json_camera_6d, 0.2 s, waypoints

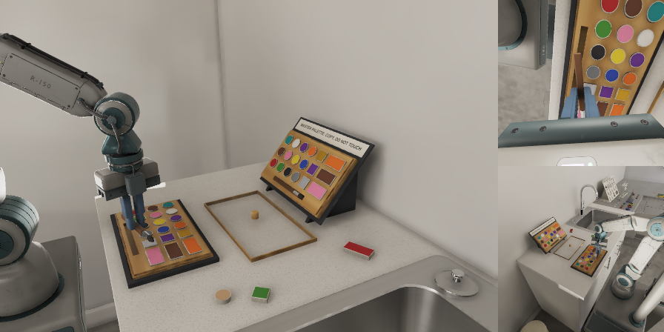R -232 113 769, 3 93 37, 76 -26 59, 10. Base. Camera 447, -4 -93 -36
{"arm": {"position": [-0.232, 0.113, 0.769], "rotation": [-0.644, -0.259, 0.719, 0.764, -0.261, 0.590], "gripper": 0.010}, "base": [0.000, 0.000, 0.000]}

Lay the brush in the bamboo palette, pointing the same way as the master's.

{"arm": {"position": [-0.243, 0.113, 0.783], "rotation": [-0.544, -0.289, 0.788, 0.838, -0.227, 0.496], "gripper": 0.007}, "base": [0.000, 0.000, 0.000]}
